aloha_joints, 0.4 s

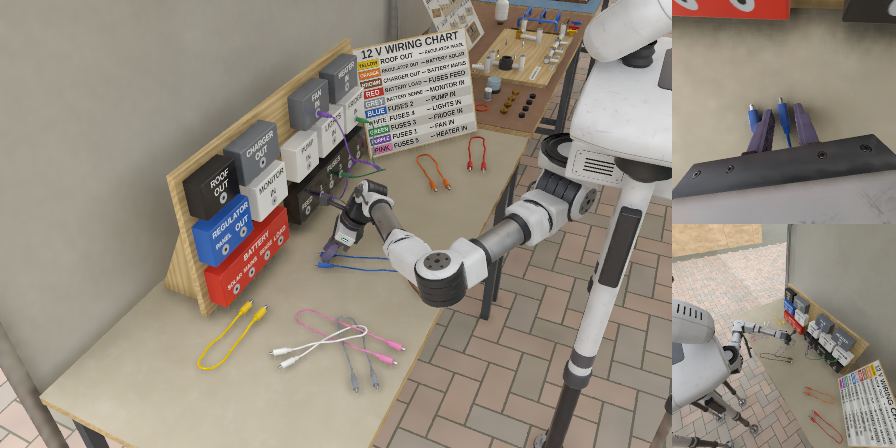R joints -69 83 99 116 131 75 106, 775 114 16, 50 18 -85, 34 -94 0, 28. Torso joints 658. Base. Camera 145 1166 1051, 39 -69 -61, -88 -46 -4
[-1.199, 1.448, 1.721, 2.032, 2.283, 1.311, 1.852, 0.26, 0.658, 0.000, 0.000, 0.000]

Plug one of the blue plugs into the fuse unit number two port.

[-1.200, 1.449, 1.721, 2.034, 2.282, 1.311, 1.852, 0.00, 0.658, 0.000, 0.000, 0.000]
